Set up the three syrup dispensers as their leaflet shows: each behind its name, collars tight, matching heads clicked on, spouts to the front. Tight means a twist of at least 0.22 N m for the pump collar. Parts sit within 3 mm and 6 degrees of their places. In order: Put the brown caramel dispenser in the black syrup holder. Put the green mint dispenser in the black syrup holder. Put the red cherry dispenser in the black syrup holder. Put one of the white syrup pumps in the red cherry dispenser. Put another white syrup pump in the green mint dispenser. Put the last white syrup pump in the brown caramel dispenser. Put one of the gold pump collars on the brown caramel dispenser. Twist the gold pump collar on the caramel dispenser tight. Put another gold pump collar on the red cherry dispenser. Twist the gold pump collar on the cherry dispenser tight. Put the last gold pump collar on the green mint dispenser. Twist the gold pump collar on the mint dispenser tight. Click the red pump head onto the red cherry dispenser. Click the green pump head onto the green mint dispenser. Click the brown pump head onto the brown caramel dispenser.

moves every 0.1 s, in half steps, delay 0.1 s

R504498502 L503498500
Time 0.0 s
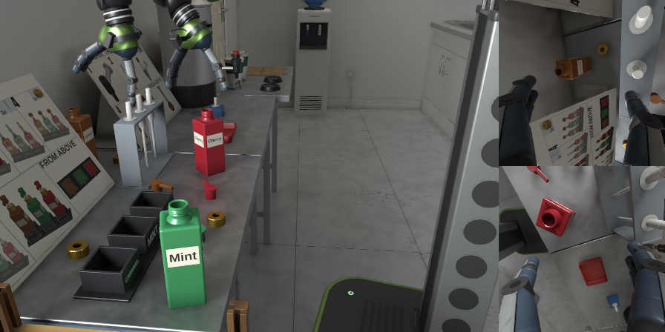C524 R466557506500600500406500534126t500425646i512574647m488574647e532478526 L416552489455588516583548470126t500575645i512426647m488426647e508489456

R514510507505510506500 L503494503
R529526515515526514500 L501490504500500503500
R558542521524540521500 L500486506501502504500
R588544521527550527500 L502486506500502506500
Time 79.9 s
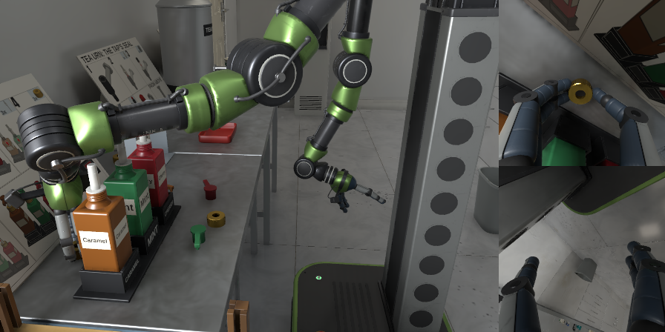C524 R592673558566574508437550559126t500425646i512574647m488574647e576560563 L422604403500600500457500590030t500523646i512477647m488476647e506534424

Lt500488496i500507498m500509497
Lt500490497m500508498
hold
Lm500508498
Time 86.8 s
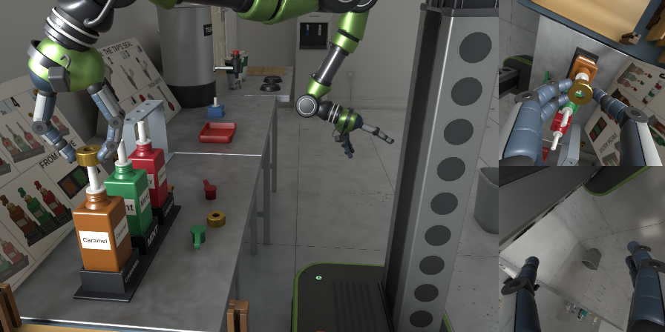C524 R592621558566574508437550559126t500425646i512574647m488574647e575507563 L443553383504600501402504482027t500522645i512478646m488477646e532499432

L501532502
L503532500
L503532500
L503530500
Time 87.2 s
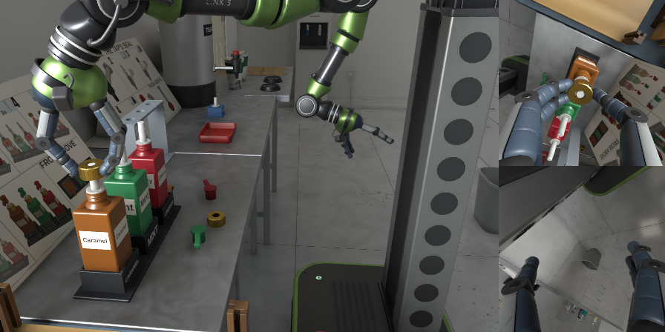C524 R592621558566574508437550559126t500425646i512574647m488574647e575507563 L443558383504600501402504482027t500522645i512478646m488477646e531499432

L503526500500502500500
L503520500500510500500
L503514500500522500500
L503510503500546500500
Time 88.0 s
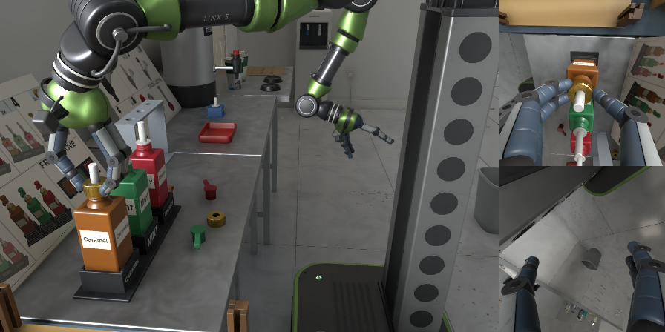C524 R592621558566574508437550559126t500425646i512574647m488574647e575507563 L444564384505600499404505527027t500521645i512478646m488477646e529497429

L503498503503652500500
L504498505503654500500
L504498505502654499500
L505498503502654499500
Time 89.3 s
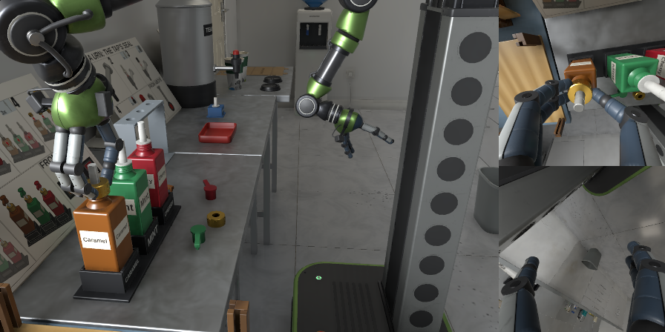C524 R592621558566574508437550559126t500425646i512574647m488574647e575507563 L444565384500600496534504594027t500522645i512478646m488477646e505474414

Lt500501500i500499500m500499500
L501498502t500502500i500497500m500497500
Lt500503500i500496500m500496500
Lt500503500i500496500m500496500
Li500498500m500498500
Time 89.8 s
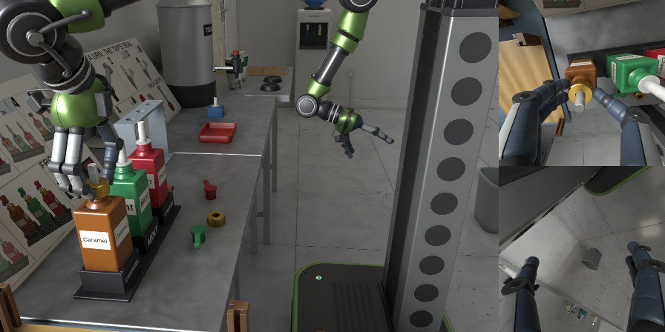C524 R592621558566574508437550559126t500425646i512574647m488574647e575507563 L444565384500600496534504594034t500525645i512474646m488473647e505474414

Lt500503500i500499500
Li500499500
hold
L504496502498478501500
L501496502496438501500
L501498502494400502500
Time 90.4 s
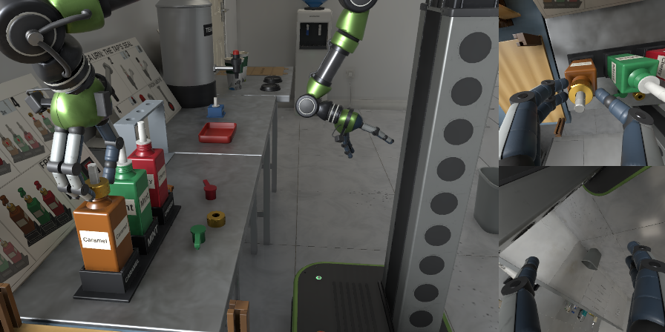C524 R592621558566574508437550559126t500425646i512574647m488574647e575507563 L444565384500600496532504595039t500529645i512472646m488472647e505474414

L503496503491378502500
L503496503493370501500
L503496503496366501500
L500496503498366501500
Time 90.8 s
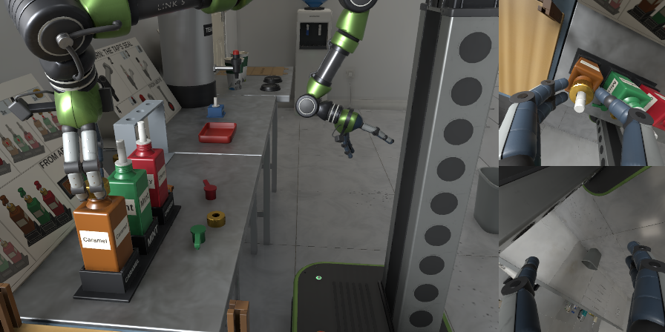C524 R592621558566574508437550559126t500425646i512574647m488574647e575507563 L444565384503600492481508598039t500529645i512472646m488472647e516486419

L501498502500366503500
L498498501500368503500
L501498502500368503500
L500496500498368501500
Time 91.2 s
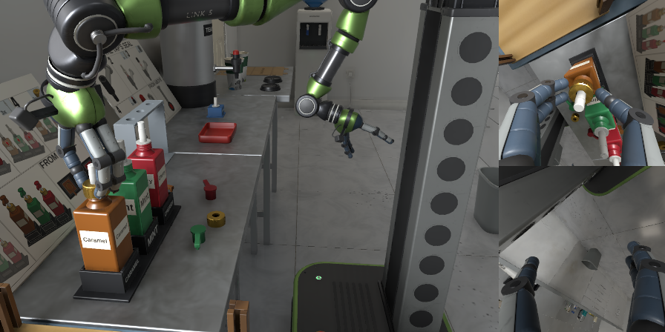C524 R592621558566574508437550559126t500425646i512574647m488574647e575507563 L444564383508600495419510558039t500529645i512472646m488472647e525494426

L502496499498366501500
L500498500498390504500
L498498501498430504500
hold
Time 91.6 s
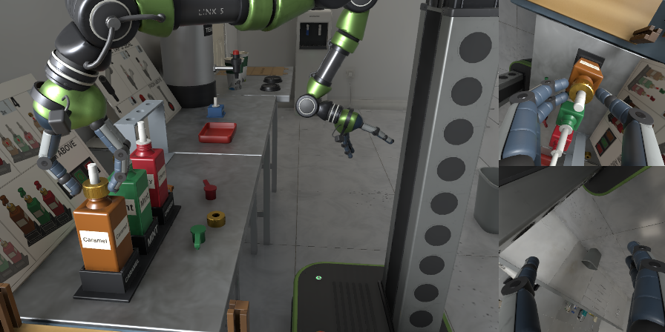C524 R592621558566574508437550559126t500425646i512574647m488574647e575507563 L444564383510600502403510479039t500529645i512472646m488472647e529497431

hold
hold
hold
Lt500496500i500504500m500504500
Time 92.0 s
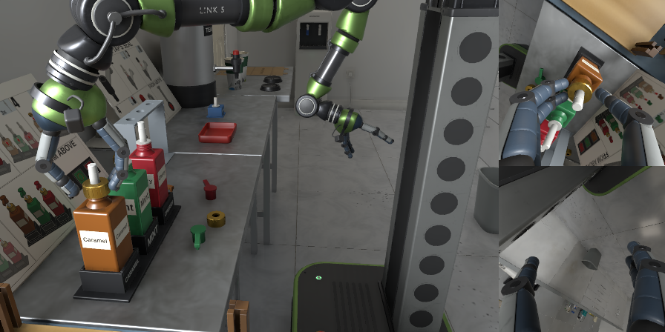C524 R592621558566574508437550559126t500425646i512574647m488574647e575507563 L443564383508600503406509466039t500529645i512472646m488472647e529498432

Lt500495500i500505500m500505500
Lt500495500m500505500
Lt500495500i500505500m500505500
Lt500498500i500505500m500505500
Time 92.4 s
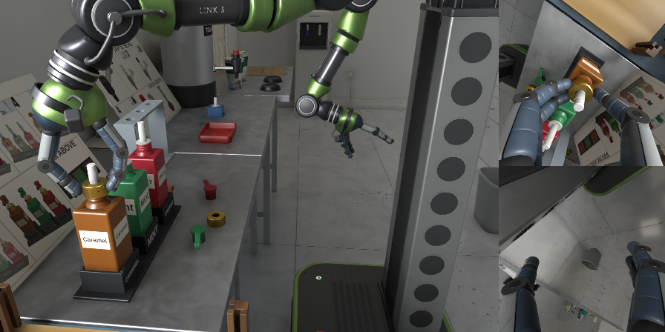C524 R592621558566574508437550559126t500425646i512574647m488574647e575507563 L443564383508600503406509466031t500524646i512476647m488476647e529498432

Lt500495499i500503499m500504499
Lt500486495i500509497m500510497
Lt500478491i500515495m500516494
Lt500477490i500517494m500518493
Li500518494m500519493
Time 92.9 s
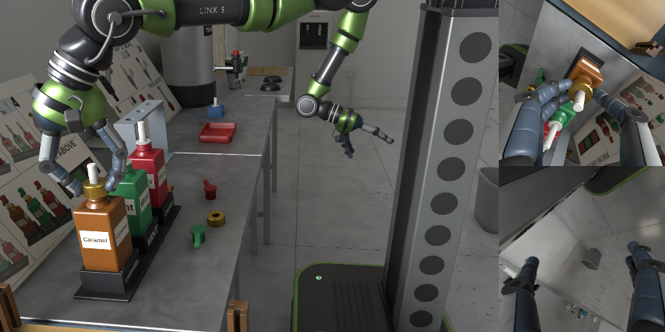C524 R592621558566574508437550559126t500425646i512574647m488574647e575507563 L443564383508600503406509466027t500521645i512478646m488478647e529498432

L503496503500506500500
L503496503500544500500
L504498505499588498500
L503498503500622500500
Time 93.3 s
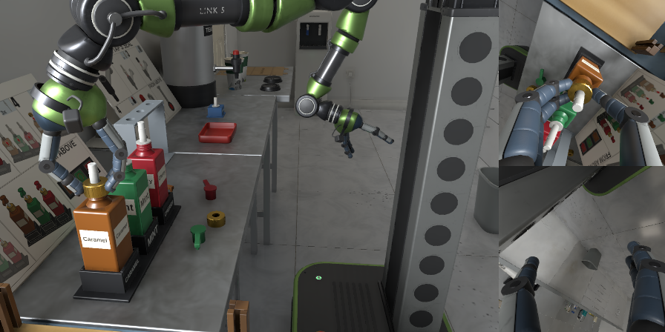C524 R592621558566574508437550559126t500425646i512574647m488574647e575507563 L444564383509600503405509472026t500521644i512478646m488478647e529498432

L501498504500640500500
L503498503501646502500
L501496504501650502500
L503496503503650500500
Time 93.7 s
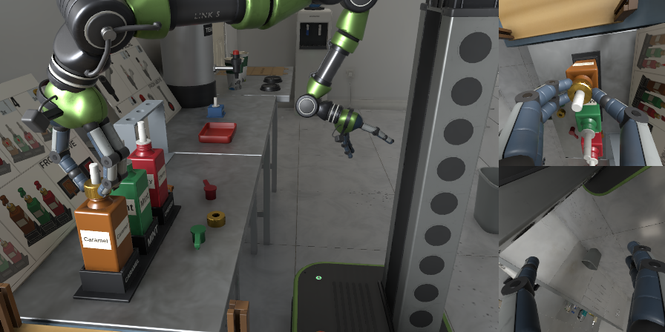C524 R592621558566574508437550559126t500425646i512574647m488574647e575507563 L444565384509599495410510542026t500521644i512478646m488478647e526495427

L503496503503650500500
L505498503503650500500
L505498503502650499500
L505496503502650499500
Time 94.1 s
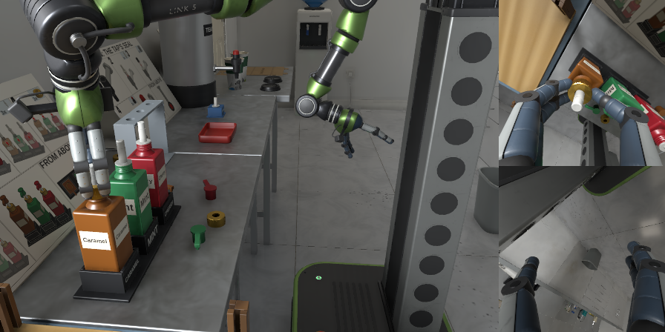C524 R592621558566574508437550559126t500425646i512574647m488574647e575507563 L444565384502600490472510595026t500521644i512478646m488478647e517487420

L507496502500650497500
L507496502500648497500
L507496502500648497500
L506496500499650496500
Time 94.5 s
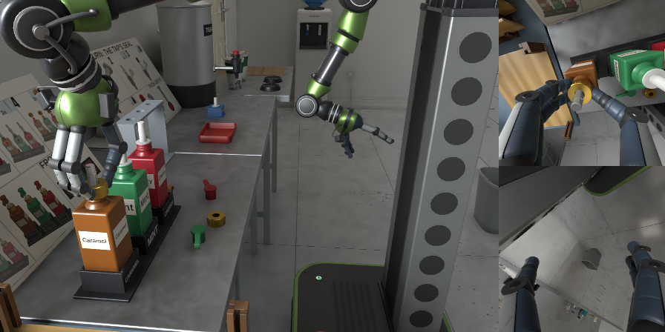C524 R592621558566574508437550559126t500425646i512574647m488574647e575507563 L444565384494600492553510584026t500521644i512478646m488478647e507478417

L506498500497650497500
L504498499497650497500
L504498499497650497500
L503496497496650498500
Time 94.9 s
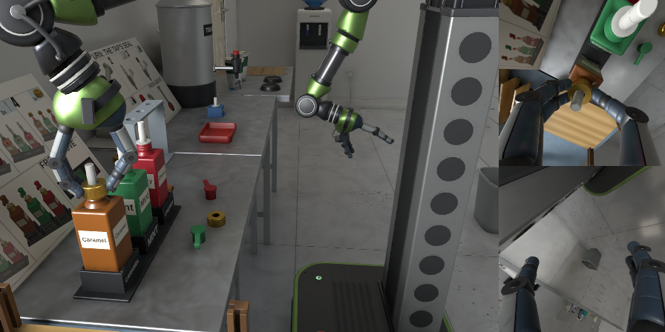C524 R592621558566574508437550559126t500425646i512574647m488574647e575507563 L444565384490600499598510517026t500521644i512478646m488478647e503476420

L503498497496650498500
L502498496497650500500
L500498497497652500500
L500498497496652501500
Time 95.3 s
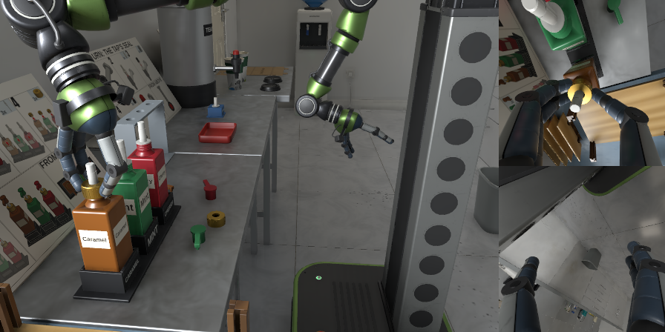C524 R592621558566574508437550559126t500425646i512574647m488574647e575507563 L444565383493600507578510438026t500521644i512478646m488478647e510485427

L502498499496650501500
L500498500497650503500t500479492i500519493m500520492
L500498500497650503500
L499496498497648503500
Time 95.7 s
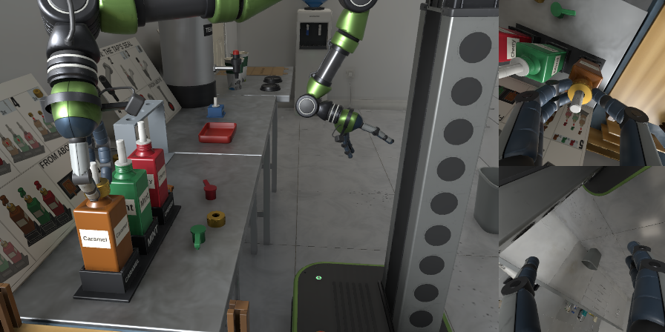C524 R592621558566574508437550559126t500425646i512574647m488574647e575507563 L444565383501599510505510401026t500521644i512478646m488478647e520493432

L499496498498642504500
L499496498497608505500
hold
L500496500498526504500
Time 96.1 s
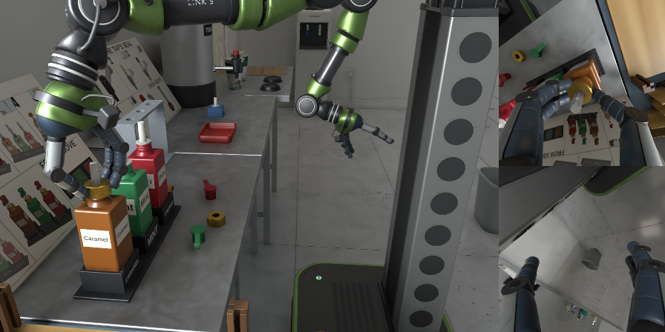C524 R592621558566574508437550559126t500425646i512574647m488574647e575507563 L444565383507599507433510426026t500521644i512478646m488478647e527497433

L500496500
hold
hold
Lt500487495i500511496m500512496
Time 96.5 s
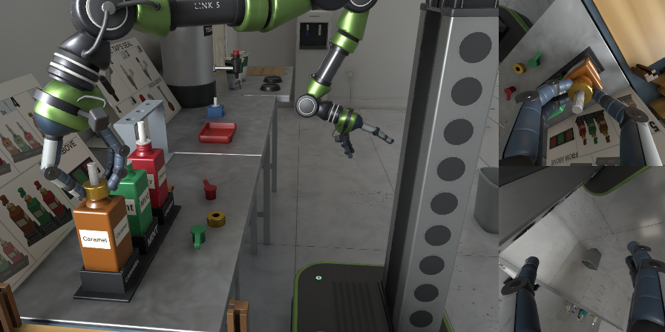C524 R592621558566574508437550559126t500425646i512574647m488574647e575507563 L444565383506600506425509434026t500521645i512478646m488478646e528498433

Lt500498500i500502500m500502500
Lt500501500i500499500m500499500
Lt500502500i500498500m500498500
Lt500503500i500497500m500497500
Lt500503500i500496500m500496500
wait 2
Lt500502500
hold
L504498502502484499500t500502500
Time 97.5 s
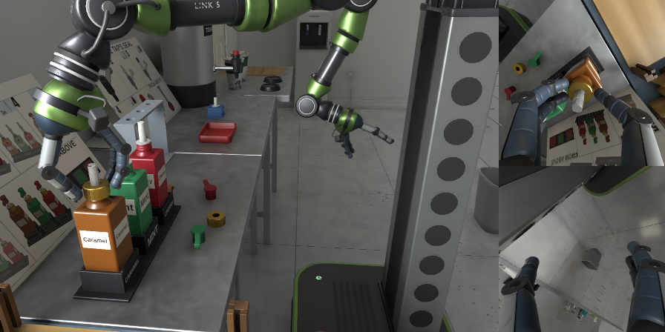C524 R592621558566574508437550559126t500425646i512574647m488574647e575507563 L444565383506600506425509434038t500527645i512473647m488473647e528498433

L503500500505440496500
L504498499510396494500
L503498497512366495500
L504498499512356495500
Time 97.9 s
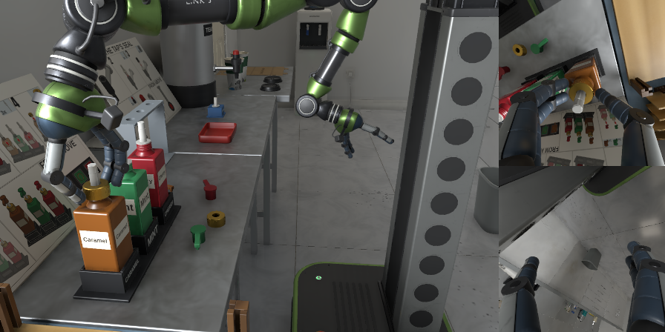C524 R592621558566574508437550559126t500425646i512574647m488574647e575507563 L444565383506599512453513413039t500529645i512473647m488473647e526496433

L504498499506352498500
L504496499502350499500
L506496500500350500500
L507496502499350498500
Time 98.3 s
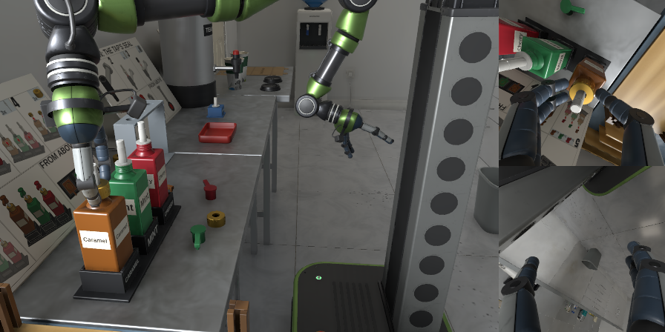C524 R592621558566574508437550559126t500425646i512574647m488574647e575507563 L444565383494598517533518407039t500529645i512473647m488473647e518492430

L507496502499352498500
L505496503499352498500
L505496503500352500500
L505496506500352500500
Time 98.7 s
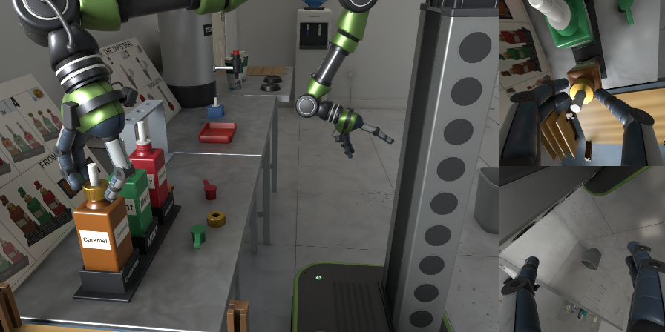C524 R592621558566574508437550559126t500425646i512574647m488574647e575507563 L444565383483598506591518463039t500529645i512473647m488473647e513487426

L502496506502352499500
L504498507502352499500
L501496504502350499500
L502498506502350499500
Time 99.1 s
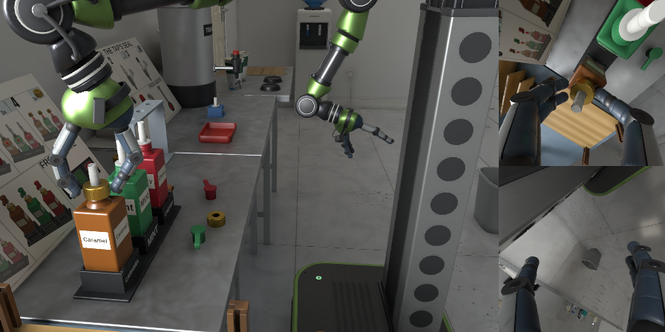C524 R592621558566574508437550559126t500425646i512574647m488574647e575507563 L444565384484598491588518544039t500529645i512473647m488473647e510483423

L501498504501350502500
L501498504501352502500
L500496503501352502500
L498496504501352502500
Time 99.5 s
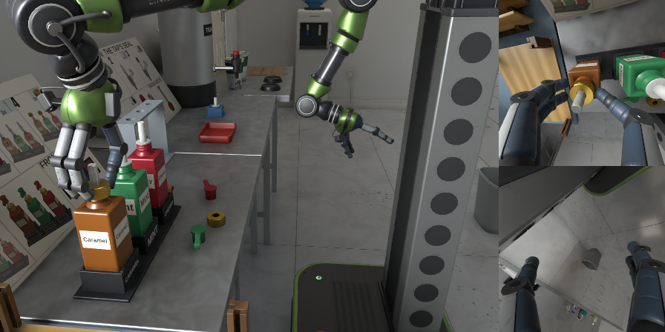C524 R592621558566574508437550559126t500425646i512574647m488574647e575507563 L444565384494598482535519592039t500529645i512473647m488473647e513485421

L500498503501350502500
L498498501501350502500
L500498500501350502500
L500498500500352503500
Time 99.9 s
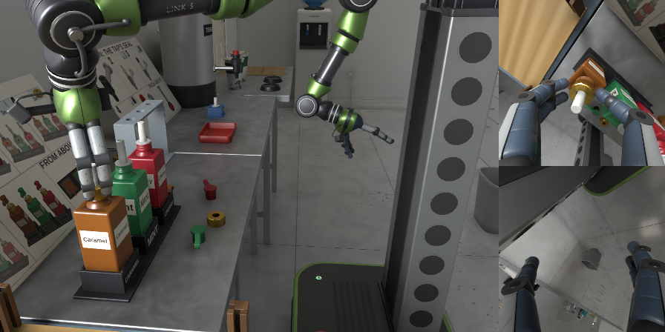C524 R592621558566574508437550559126t500425646i512574647m488574647e575507563 L444565384509598483455519587039t500529645i512473647m488473647e518489423

L500496500500352503500
L500496500500352503500
L500496497500352503500
L499498498498368504500
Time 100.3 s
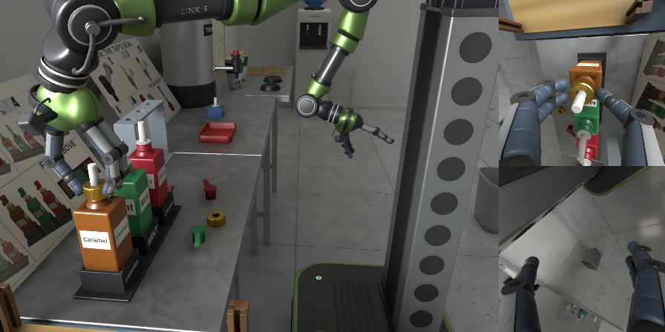C524 R592621558566574508437550559126t500425646i512574647m488574647e575507563 L444565383518598496405519524039t500529645i512473647m488473647e523493427

L498498501497412503500
L498498501
L501498502498484501500
L501498502
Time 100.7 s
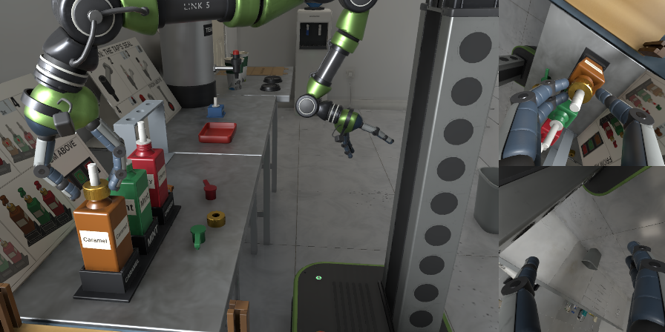C524 R592621558566574508437550559126t500425646i512574647m488574647e575507563 L443565383517598506407517467039t500529645i512473647m488473647e524495430

hold
hold
Lt500498500i500503500m500503500
Lt500496500i500505500m500506500
L504498502t500496500i500505500
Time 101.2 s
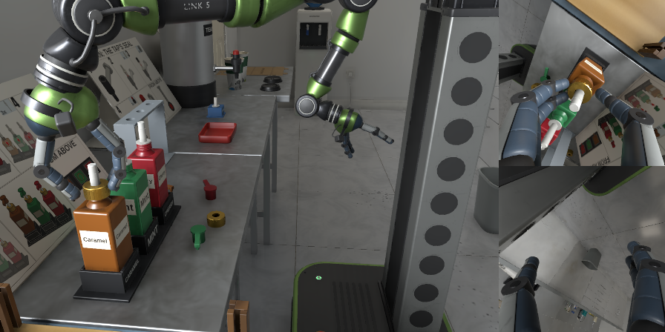C524 R592621558566574508437550559126t500425646i512574647m488574647e575507563 L443565383516599506408517465037t500528645i512474647m488474647e524495430

Lt500496500i500505500m500506500
Lt500496500i500505500m500506500
Lt500494498i500505498m500505498
Lt500485495i500511496m500511496
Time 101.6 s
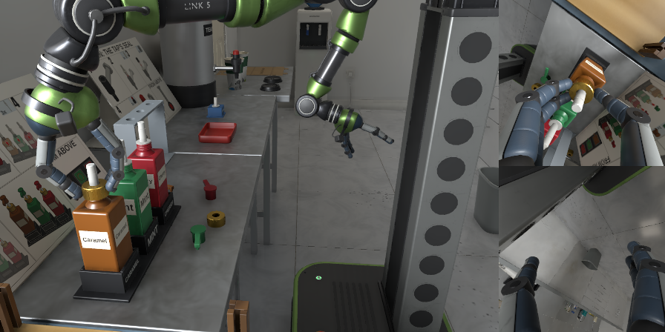C524 R592621558566574508437550559126t500425646i512574647m488574647e575507563 L443565383516599506408517465030t500525646i512478647m488478647e525495430

Lt500477490i500517493m500517493
Lt500478491m500517493
Lt500478491i500518494m500518493
L501496502500504500500t500479492
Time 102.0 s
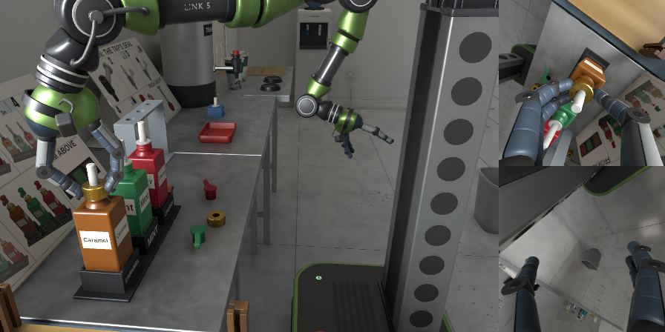C524 R592621558566574508437550559126t500425646i512574647m488574647e575507563 L443565383516598506408517465027t500523644i512479646m488479646e525495430

L503496503500538500500
L501498504500584500500
L502498506500622500500
L502498506500640500500
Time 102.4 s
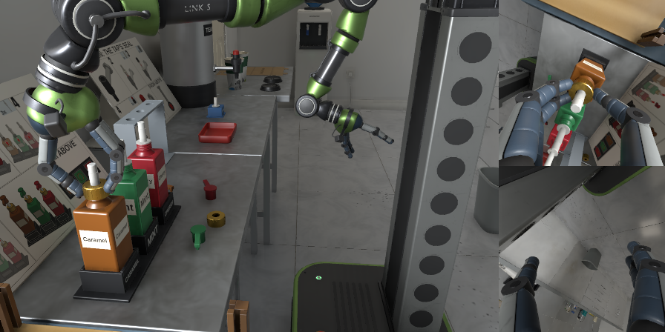C524 R592621558566574508437550559126t500425646i512574647m488574647e575507563 L444565383518598501402518491027t500523644i512479646m488479646e524495429

L502496506501648502500
L502496506501650502500
L504496505503650500500
L504496505502650499500
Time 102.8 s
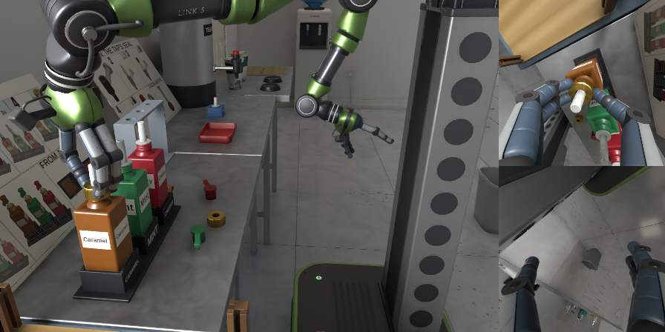C524 R592621558566574508437550559126t500425646i512574647m488574647e575507563 L444565384513598487427518566027t500523644i512479646m488479646e522492426

L505496503502648499500
L505498503502648499500
L504498502502648499500
L504496502502650499500
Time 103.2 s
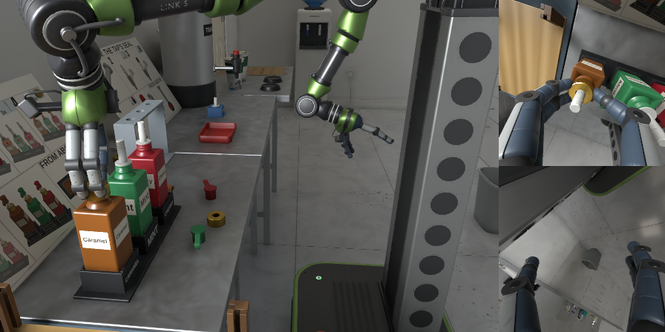C524 R592621558566574508437550559126t500425646i512574647m488574647e575507563 L444565384500598482501518598027t500523644i512479646m488479646e516488422

L506496500502650499500
L506496500502650499500
L506496500502648499500
L506498500499648498500
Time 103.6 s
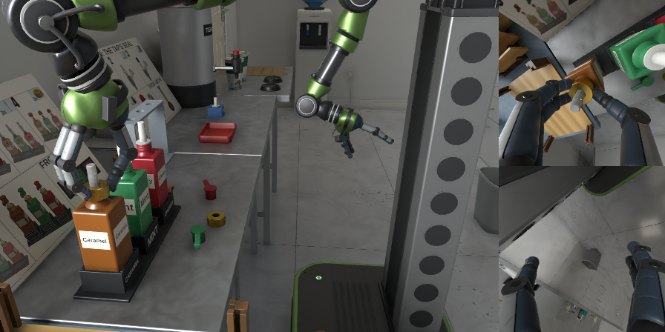C524 R592621558566574508437550559126t500425646i512574647m488574647e575507563 L444565383486598489574518565027t500523644i512479646m488479646e511483421

L504498499499648498500
L502498499499650498500
L502496499499650498500
L502496499499650498500
